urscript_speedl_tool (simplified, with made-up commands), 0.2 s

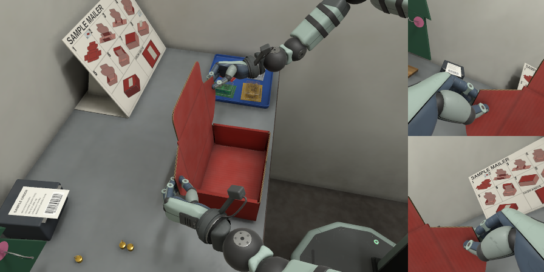R 32 563 713, -56 22 -80, -82 0 58, 0, tips 13 34 104, 15 44 105, 3 43 105, -10 43 102. L -45 563 394, -13 23 96, 99 -1 14, 0, tips 14 -34 104, 19 -44 105, 4 -43 105, -10 -43 103. Base. Camera 1504, 1 73 68, 100 -2 0

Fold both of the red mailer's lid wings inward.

right: speedl(in_tool([0.005, -0.032, 0.003, -0.48, 0.01, 0.09]), a=5)
right: rq_move(255)
right: set_thumb([0.000, 0.000, 0.000])
right: set_index([-0.001, -0.008, -0.003])
right: set_middle([0.002, -0.006, -0.004])
right: set_ring([0.000, 0.000, 0.000])
left: speedl(in_tool([0.004, 0.035, -0.003, 0.50, 0.04, -0.09]), a=5)
left: rq_move(255)
left: set_thumb([-0.002, 0.001, 0.006])
left: set_index([0.001, 0.006, -0.001])
left: set_middle([0.000, 0.000, 0.000])
left: set_ring([0.001, 0.007, -0.002])
set_base([0.000, 0.000, 0.00])
